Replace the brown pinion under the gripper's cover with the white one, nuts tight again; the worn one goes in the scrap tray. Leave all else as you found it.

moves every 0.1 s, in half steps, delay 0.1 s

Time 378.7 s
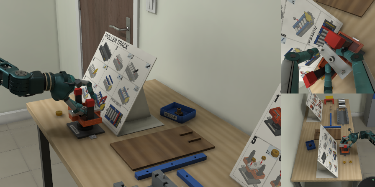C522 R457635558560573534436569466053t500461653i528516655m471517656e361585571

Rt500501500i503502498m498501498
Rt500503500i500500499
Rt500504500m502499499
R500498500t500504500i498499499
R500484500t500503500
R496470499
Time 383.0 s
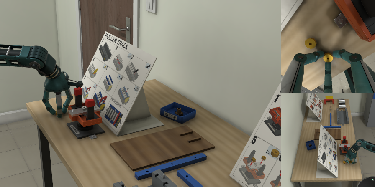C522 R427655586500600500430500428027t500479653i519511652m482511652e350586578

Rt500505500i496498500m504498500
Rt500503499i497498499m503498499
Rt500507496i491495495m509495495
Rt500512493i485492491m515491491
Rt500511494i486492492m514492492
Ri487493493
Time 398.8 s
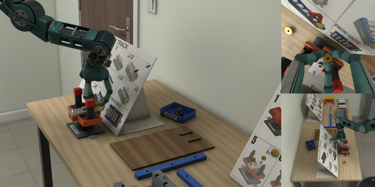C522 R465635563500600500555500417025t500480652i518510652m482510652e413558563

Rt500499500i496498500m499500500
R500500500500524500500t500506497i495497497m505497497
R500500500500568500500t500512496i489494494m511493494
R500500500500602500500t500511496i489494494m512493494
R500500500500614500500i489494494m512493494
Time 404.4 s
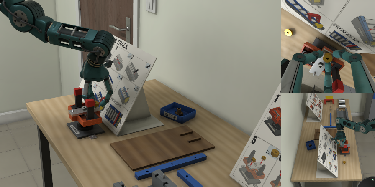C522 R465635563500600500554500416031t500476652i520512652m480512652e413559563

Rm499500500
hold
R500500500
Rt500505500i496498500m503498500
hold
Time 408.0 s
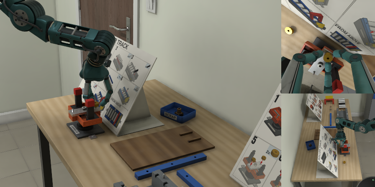C522 R465635563500600500555500417032t500476653i521512652m479512652e413558563

Rt500503500i498499500m502499500
Rt500505500i496497500m504498500
Rt500505500
Rt500505500i496497500m504498500
Rt500501500i495497500m504498500
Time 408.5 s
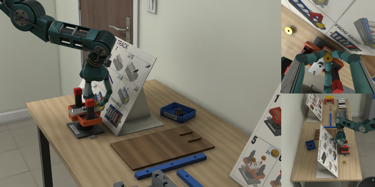C522 R465635563500600500555500417023t500481653i517510653m483510652e413558563

Ri499500500m504498500
Rt500505498i495497498m504498498
Rt500511496i489494494m510494495
R500502500500508500500t500512495i488493493m511493494
R500502498500546500500
R500500498498586500500m511493494
R498500498498610500500t500511495i488493494m513492493
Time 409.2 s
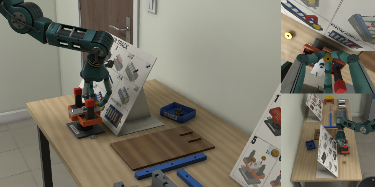C522 R465635563500600500538500407020t500482653i516509652m484509652e411560563

R500500498500618498500t500513494i486492492m514492492
R500500498500618498500t500514493i484491491m516491491
R498500500500610498500
R500500500500572498500
R500500500500530498500t500513494
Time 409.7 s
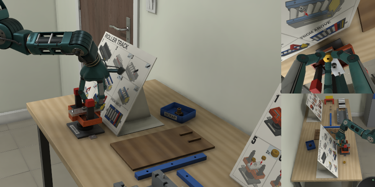C522 R465635563500600500445500416019t500483652i516509652m484509652e393574566

hold
Rt500509496i489494495m511493494
Rt500507497i492495496m508495496
Rt500502499i497498499m503498499
R498500498500498500500t500499500i501500500m501500500
Rt500499500m499500500
R500500500500490500500t500499500i501501500m499501500
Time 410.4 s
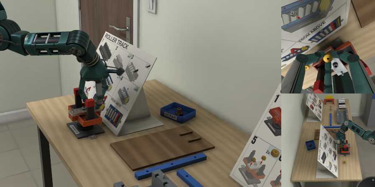C522 R465635563500600500441500419022t500481653i517510653m483510653e391576567

R500500500500454500500t500498500i502501500m498501500
R500500500500412500500t500495500i504502500m496502500
R500500498500390500500
R502500500500386502500
R502498502500386502500
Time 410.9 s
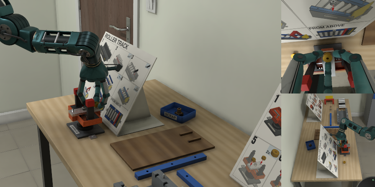C522 R465635562501600499487499401031t500476653i520512653m480512653e399570564

R502498502502392502500
R500498502502430500500
hold
R498500502500496500500
hold
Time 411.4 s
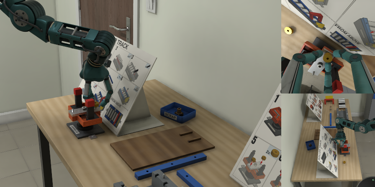C522 R465635563500600500556500417033t500475653i521512653m479512653e413559563

Rt500504500i497498500m503498500
Rt500506500i495497500m505497500
Rt500506500
Rt500506500i495497500m505497500
Rt500501500i495497500m501499500
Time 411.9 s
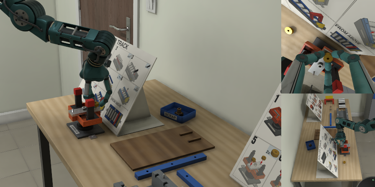C522 R465635563500600500556500417023t500480653i517510653m482510653e413558563

Rt500504498i496498498m504497498
Rt500509495i491495494m511494494
Rt500511495i488493493m514492493
R500500498500508500500
R500498498500546500500m512493494
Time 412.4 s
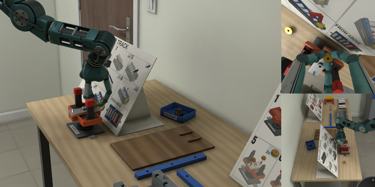C522 R465635563500600500555500417020t500482652i515509652m484509653e413558563

R500498498498588500500
R500498498500610500500t500511495m513493493
R500500498500616498500t500512494i486492492m514492492
R500500498500618498500t500513494i485491491m516491491
R500498500500610498500t500514494i484491491
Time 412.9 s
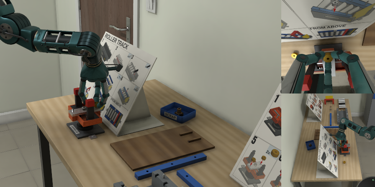C522 R465635563499600500478500402020t500482652i515509652m484509652e400570564

R500498500500572498500m516490491
hold
Rt500512495i486492493m514492493
Rt500509496i489493494m511493494
hold
R500498498500500500500
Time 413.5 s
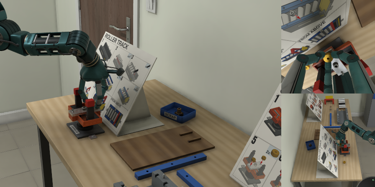C522 R465635563500600500440500420020t500482653i515509652m484509653e391576567

Rt500505498i494496497m506496497
Rt500501500i499500500m501500500
R500500500500498500500t500499500i501500500m499500500
R500500500t500499500i501501500m499501500
R500500500500474500500t500498499i502501499m499501499
R500500500500432500500t500497499i502501499m498501499
R500500500500398500500t500495500i504502500m497502500
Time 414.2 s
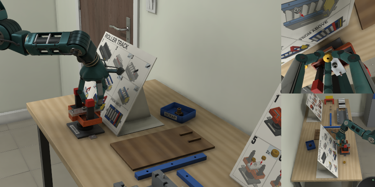C522 R465635563500600500451500413025t500479653i518510652m482511653e392575566

R502500500500386502500
R502500500500386502500t500498500
R500500502500386500500
R498498502502410500500
R497496504502452502500
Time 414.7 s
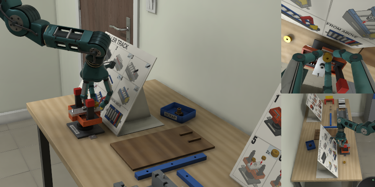C522 R465635563501600500545499411032t500475653i521512652m479512653e409563563

R500498500500486502500
hold
R500500500
Rt500505500i496498500m505497500
hold
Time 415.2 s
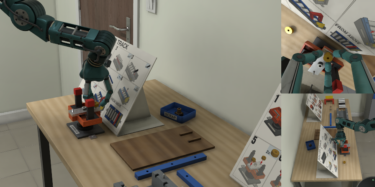C522 R465635563500600500556500417032t500475653i521512652m479512653e413558563

Rt500505500i496498500m505497500
Rt500505500i496497500m505497500
Rt500501500i496497500m501499500
Rt500503498i496498498m505497497
Rt500508496i491495495m511494494
Rt500510495i488493493m513492493
R500500500500524500500
